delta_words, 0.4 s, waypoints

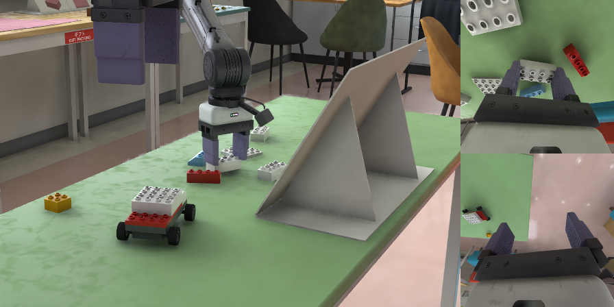R -77 106 632, 0 100 0, -20 0 -98, 94. L -3 414 1351, 0 100 0, -83 0 -56, 57. Base. Camera 1151, 0 29 96, 100 -2 0

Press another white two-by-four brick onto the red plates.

R away 1 L right 1 up 32 away 1 tipaway 0 close 10 B500500500
